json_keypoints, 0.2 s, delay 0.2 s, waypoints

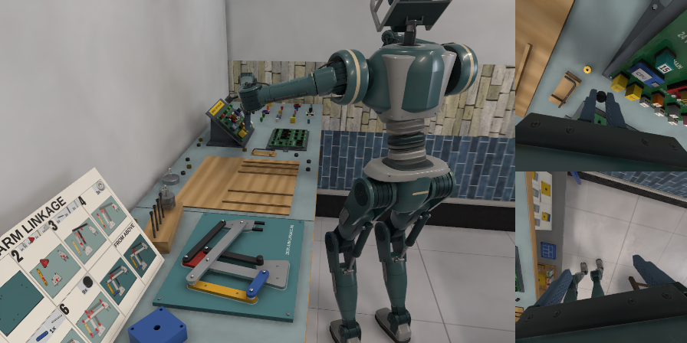R 537 -266 240, 0 0 -100, 0 -100 0, 110. L 481 443 100, 0 1 -100, 100 -9 0, 17. Base. Camera -1138 860 652, 87 -25 -42, -28 -96 -1
{"right": {"points": [537.3, -265.8, 360.4, 537.3, -200.7, 240.4, 537.3, -330.7, 240.3]}, "left": {"points": [481.1, 442.0, 219.6, 499.3, 441.2, 99.5, 462.2, 444.6, 99.7]}, "base": [0.0, 0.0, 0.000]}

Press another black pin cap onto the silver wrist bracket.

{"right": {"points": [537.2, -265.5, 360.5, 537.3, -200.5, 240.5, 537.3, -330.5, 240.5]}, "left": {"points": [481.2, 442.1, 219.2, 495.3, 441.6, 99.2, 466.4, 444.3, 99.3]}, "base": [0.0, 0.0, 0.188]}
